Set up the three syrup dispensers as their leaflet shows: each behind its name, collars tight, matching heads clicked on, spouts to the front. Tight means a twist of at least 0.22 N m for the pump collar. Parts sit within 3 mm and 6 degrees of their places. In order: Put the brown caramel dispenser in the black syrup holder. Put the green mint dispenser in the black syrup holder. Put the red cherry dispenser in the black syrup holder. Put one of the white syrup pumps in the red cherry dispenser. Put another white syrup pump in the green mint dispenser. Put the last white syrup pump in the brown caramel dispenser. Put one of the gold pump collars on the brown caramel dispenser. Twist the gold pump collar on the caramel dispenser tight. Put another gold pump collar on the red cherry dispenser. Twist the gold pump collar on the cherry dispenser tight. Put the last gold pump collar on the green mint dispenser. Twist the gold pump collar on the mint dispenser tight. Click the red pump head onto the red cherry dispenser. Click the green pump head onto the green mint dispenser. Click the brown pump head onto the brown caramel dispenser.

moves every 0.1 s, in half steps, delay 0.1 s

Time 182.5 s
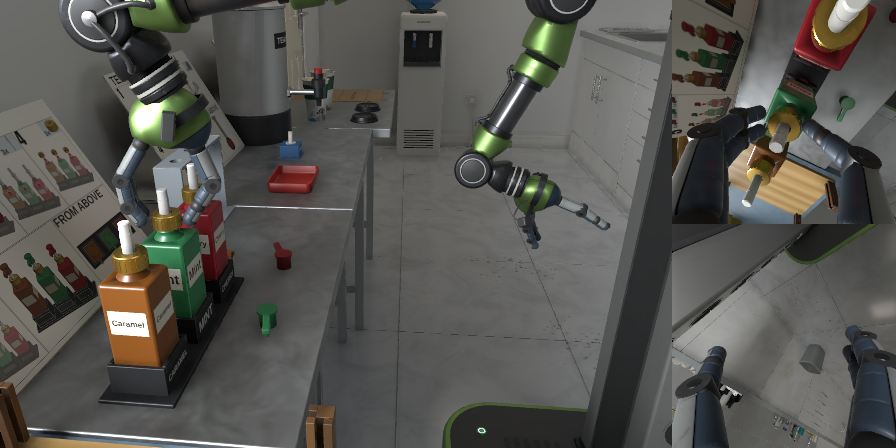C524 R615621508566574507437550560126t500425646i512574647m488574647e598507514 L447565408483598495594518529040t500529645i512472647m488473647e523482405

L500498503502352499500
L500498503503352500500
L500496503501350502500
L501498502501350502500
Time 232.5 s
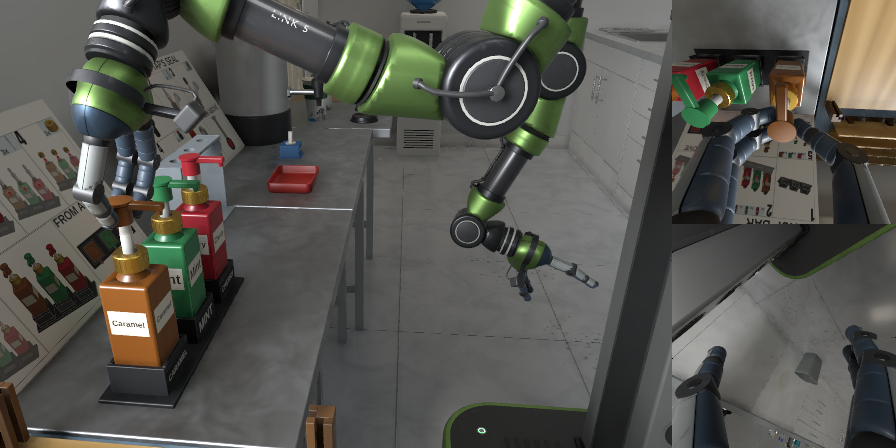C524 R615653508566574507437550560126t500425646i512574647m488574647e598540514 L443553383482598509480506402013t500516644i512484646m488487646e538526401

L503528500t500481492i500518493m500514494
L504532499t500480491i500519492m500515494
L506534500t500479490i500517494m500515494
L506536500
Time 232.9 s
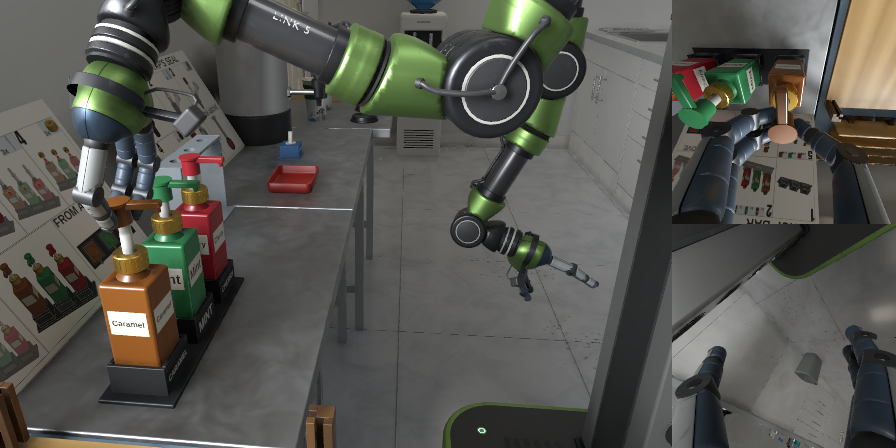C524 R615653509566574507437550559126t500425646i512574647m488574647e597540514 L443554383481598509480506402013t500516644i512485645m488488645e538526401

L506536500
L506534500
L506524500
L506516500
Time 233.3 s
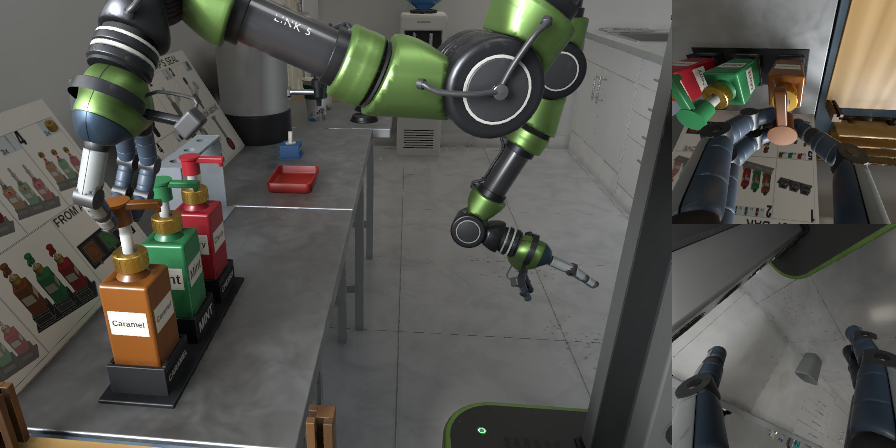C524 R615653509566575507437550559126t500425646i512574647m488574647e597540514 L443555383481598509480506402012t500516644i512485644m488488645e539526401

L506514500
hold
hold
hold
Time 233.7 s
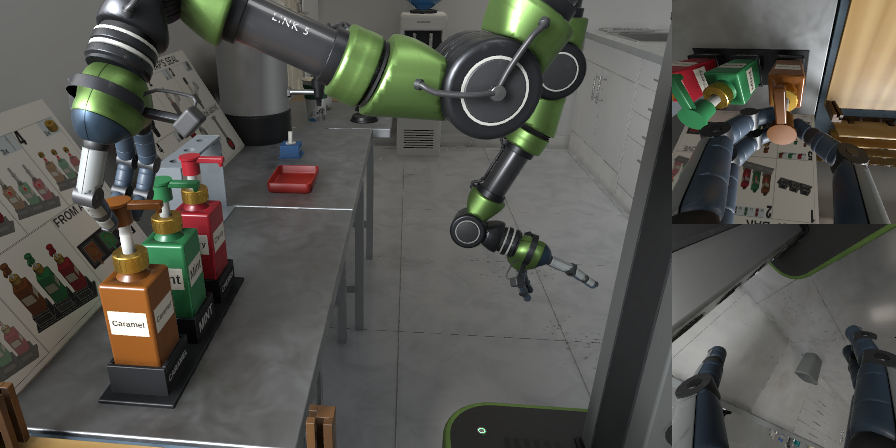C524 R615653508566574507437550560126t500425646i512574647m488574647e598540514 L443554383481598510480506402012t500515644i512484645m488488645e538526401

L506522500
L506528500
L506534500
L506538500
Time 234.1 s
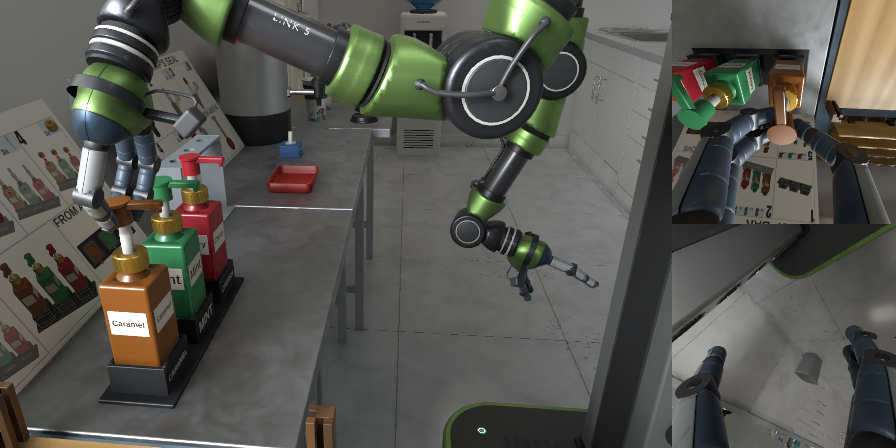C524 R615653509566574507437550559126t500425646i512574647m488574647e598540514 L443554383481598509480506402012t500515644i512484645m488488645e539526401

L506540500
L506542500
hold
L506534500
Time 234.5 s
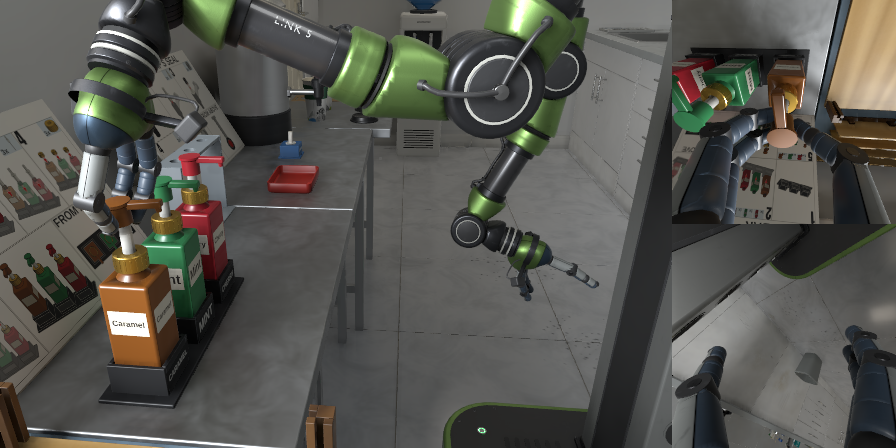C524 R616653509566575507437550559126t500425646i512574647m488574647e598540514 L443555383481598509480506402012t500515644i512484644m488489645e539526401

L506522500
L506508500
L506506500
hold
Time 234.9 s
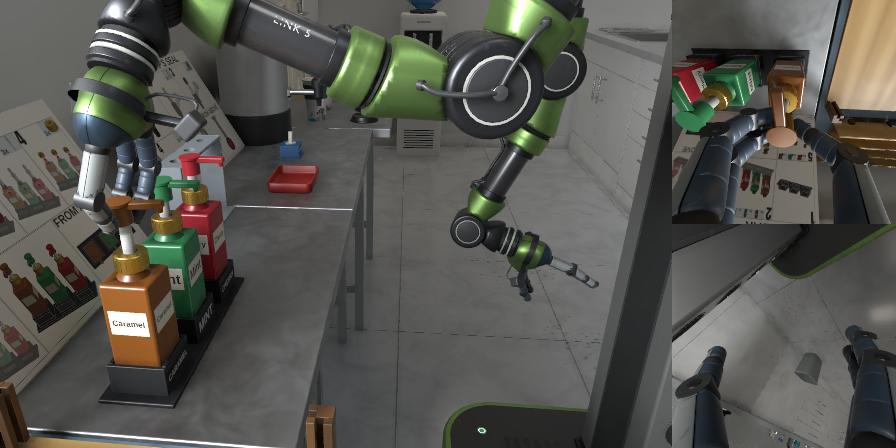C524 R615653509566574507437550559126t500425646i512574647m488574647e598540514 L443555383481598510480506402012t500515644i512484645m488489645e539526401

hold
L507510502500500500500
hold
hold
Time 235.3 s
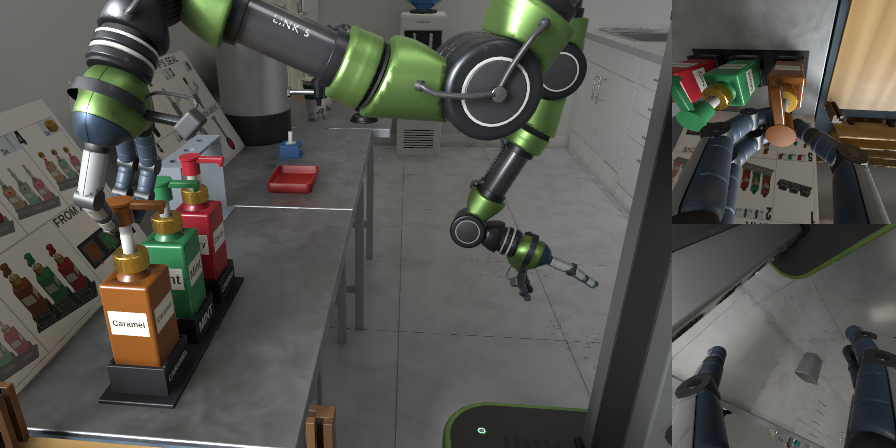C524 R615653508566574507437550560126t500425646i512574647m488574647e598540514 L443555383482598510480506402012t500515643i512484645m488489645e539526401

hold
L504506502
L504498502
L504492502
L504488502i500519493
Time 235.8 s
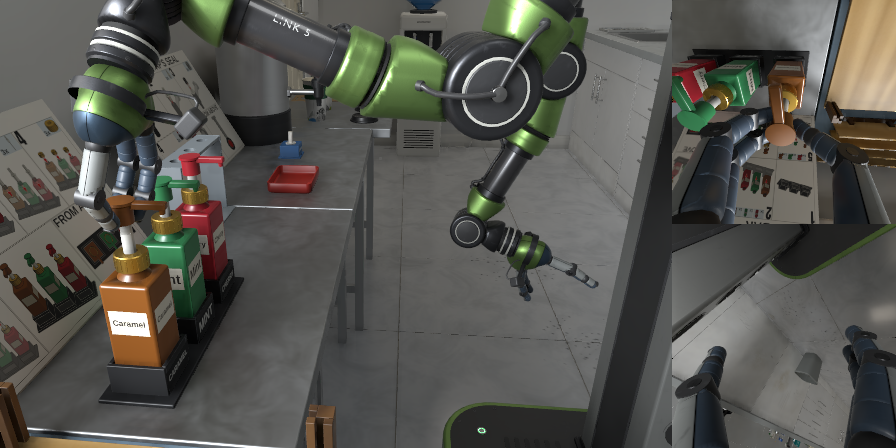C524 R615653508566574507437550560126t500425646i512574647m488574647e598540514 L444555383482598510480506402012t500515643i512484646m488489645e539527401

L503488500
hold
hold
hold
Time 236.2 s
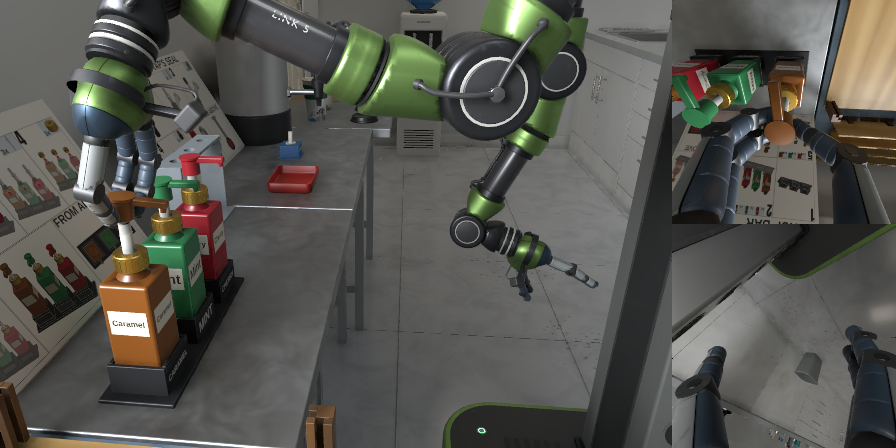C524 R615653508566574507437550560126t500425646i512574647m488574647e598540514 L444553383482598510480506402012t500515643i512483646m488488645e539526401

hold
L501500502500504494500t500481492i500521492
L500498500501508492500
L498498501501512486500
L499498498501516483500
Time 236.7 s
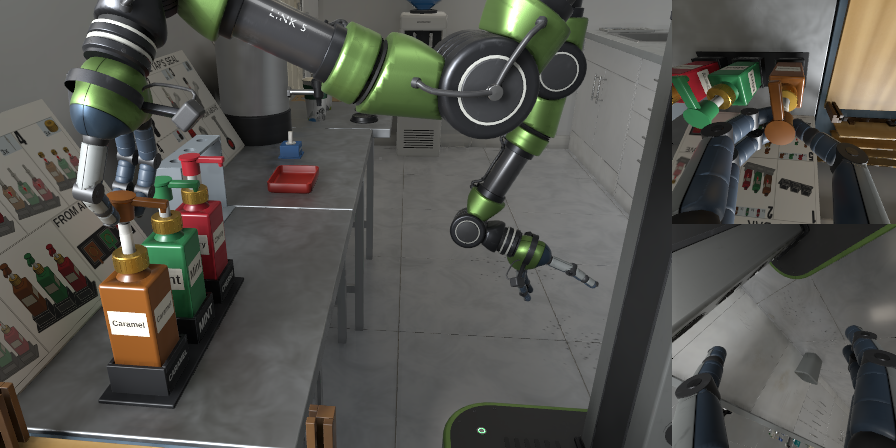C524 R615653508566574507437550560126t500425646i512574647m488574647e598540514 L444553383484598510479507402012t500515644i512484646m488489645e538526401

L500498500500516484500
L500498500498512486500
L500498500499508490500
hold
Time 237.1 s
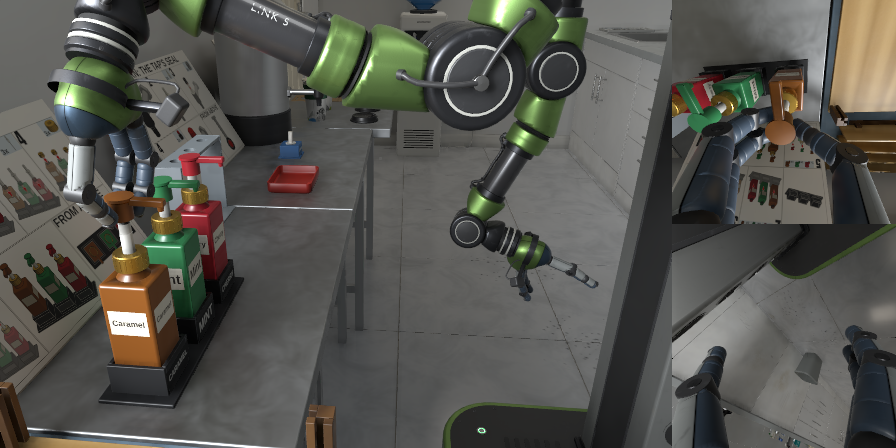C524 R615653508566574507437550560126t500425646i512574647m488574647e598540514 L443553383494599511472509405012t500515644i512484647m488489645e534523400

hold
hold
L501500502500504500500
L500502503499506498500
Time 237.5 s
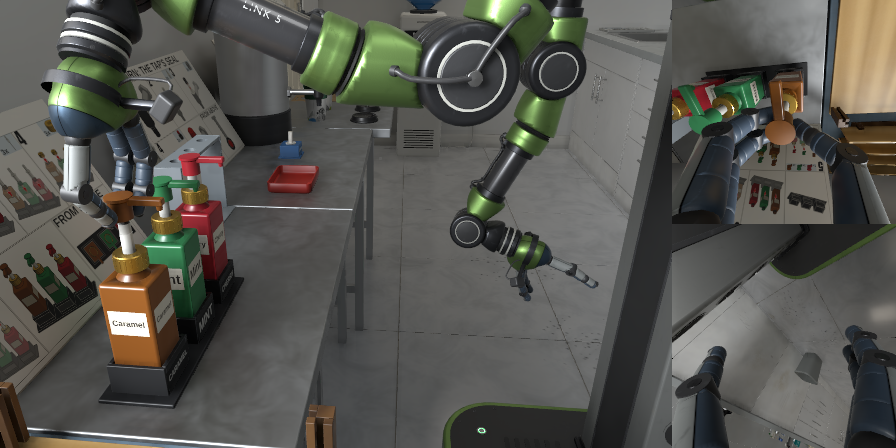C524 R615653508566574507437550560126t500425646i512574647m488574647e598540514 L443553383497599511470510405012t500515644i512484647m488489645e533522400

L501504504
L500506503
L501508502i500521490m500513494
L503510500
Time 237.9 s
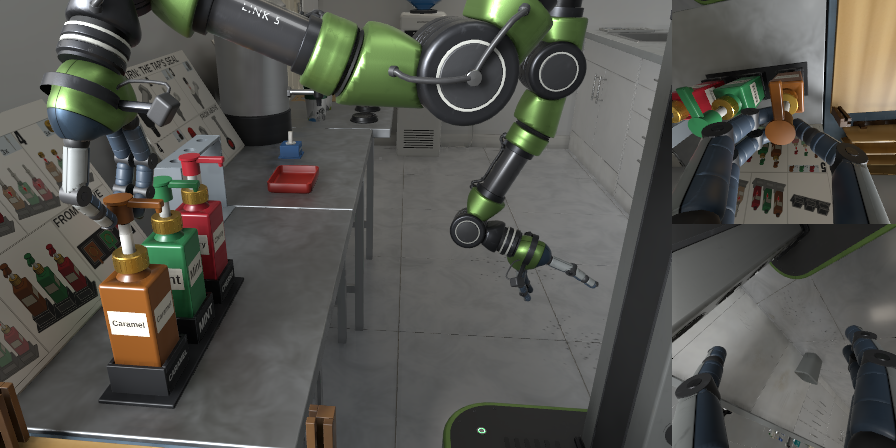C524 R615653508566574507437550560126t500425646i512574647m488574647e598540514 L443554383498599511468509406012t500515644i512484647m488489645e533522400

L503510500
L503508500t500486495i500517493m500509497
Lt500488495i500516493m500507497
L501504502t500486495m500508497
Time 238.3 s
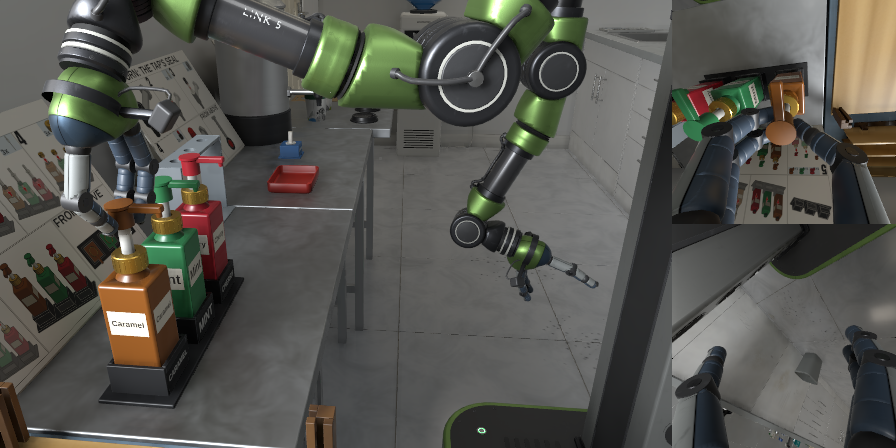C524 R615653508566574507437550560126t500425646i512574647m488574647e598540514 L443556383498599510468509406012t500515644i512484646m488489645e533523400

Lt500484493i500518492m500510496
Lt500482492i500520491m500512495
Lt500481491m500513495
Li500521491
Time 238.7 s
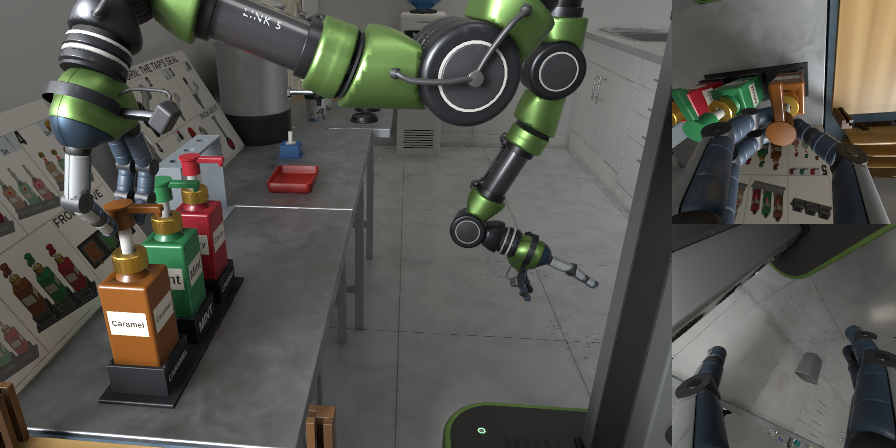C524 R615653508566574507437550560126t500425646i512574647m488574647e598540514 L443556383498599510468509406012t500515644i512484646m488489645e533523400

L503504500
L503510500
L503516500
L503520500
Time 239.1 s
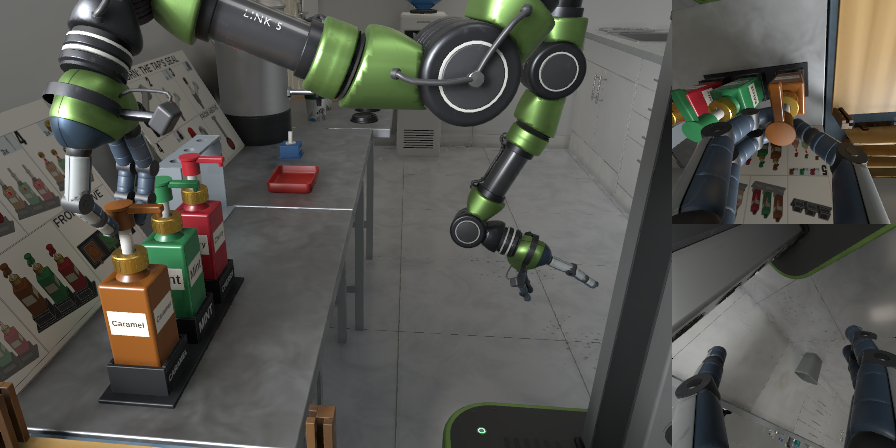C524 R615653508566574507437550560126t500425646i512574647m488574647e598540514 L443556383498599510468509406012t500515644i512484646m488489645e533523400

L503522500
L503524500
L503526500500500497500
hold
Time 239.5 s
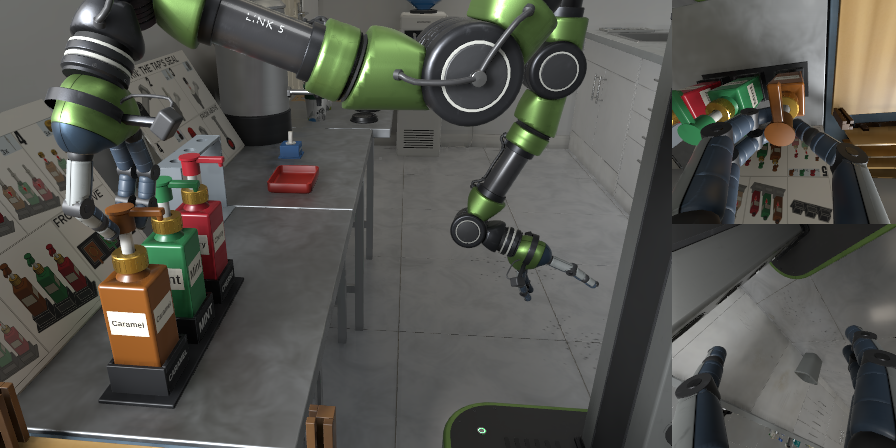C524 R615653508566574507437550559126t500425646i512574647m488574647e598540514 L443558383497599510468509406011t500515643i512484646m488489645e533523400

L503510500
L503502500
L503496500
hold
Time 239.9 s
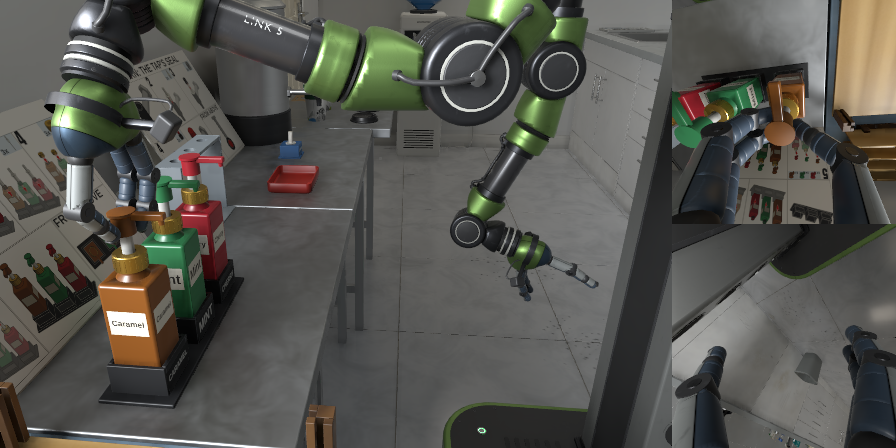C524 R615653508566574507437550560126t500425646i512574647m488574647e598540514 L443558383498599510468509406011t500515643i512484646m488489645e533523400

hold
hold
L504498499503496503500
L503496497505492506500t500488496i500518492m500508497
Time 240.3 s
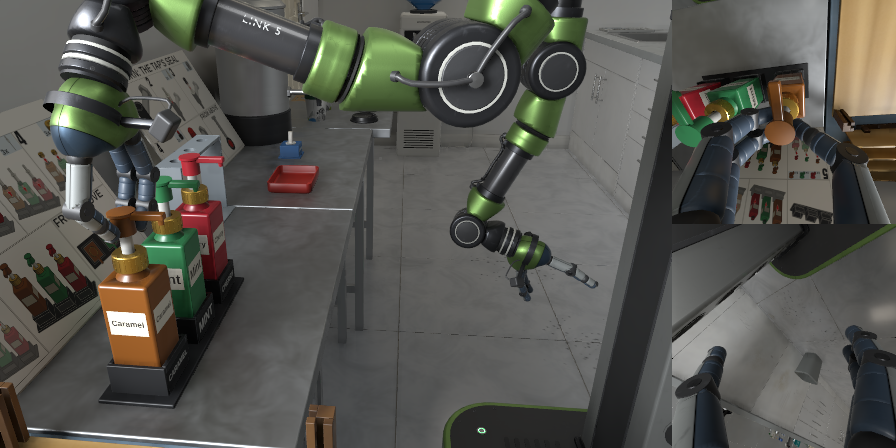C524 R615653508566574507437550560126t500425646i512574647m488574647e598540514 L443558383499599510468509406011t500515643i512484646m488489645e533523400

Lt500489497i500517493
hold
L501498502501498502500t500487495m500507497
L501498502
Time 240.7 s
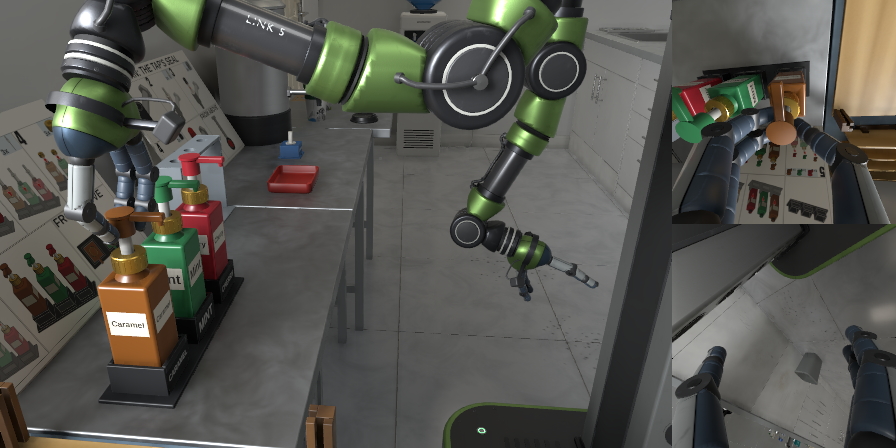C524 R615653508566574507437550560126t500425646i512574647m488574647e598540514 L443558383496599513471511405013t500516645i512484646m488489645e534523400

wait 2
Lt500493498i500509497m500504499
Lt500501500i500501500m500501500
L503498500t500502500i500499500m500499500
Lt500503500i500498500m500497500
Lt500503500i500497500m500496500
